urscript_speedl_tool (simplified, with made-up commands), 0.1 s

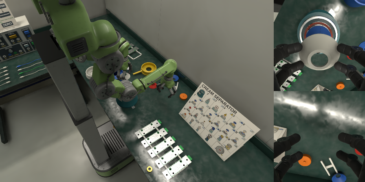R 184 976 793, 0 100 0, -75 0 66, 64, tips 19 -40 141, 18 40 141, -18 39 141, -18 -40 141. L -103 873 864, 0 100 0, 35 0 94, 56, tips 18 36 136, 18 -36 137, -18 -36 137, -18 36 137. Base. Camera 1919, -2 77 64, 100 2 0

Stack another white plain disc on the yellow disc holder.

right: speedl(in_tool([0.000, 0.000, 0.000, 0.00, 0.00, 0.00]), a=5)
right: rq_move(126)
right: set_thumb([0.000, 0.000, 0.000])
right: set_index([0.000, 0.000, 0.000])
right: set_middle([0.000, 0.000, 0.000])
right: set_ring([0.000, 0.000, 0.000])
left: speedl(in_tool([0.007, -0.001, 0.045, 0.00, 0.00, 0.00]), a=5)
left: rq_move(171)
left: set_thumb([0.000, 0.000, 0.000])
left: set_index([0.000, 0.000, 0.000])
left: set_middle([0.000, 0.000, 0.000])
left: set_ring([0.000, 0.000, 0.000])
set_base([0.000, 0.000, 0.00])
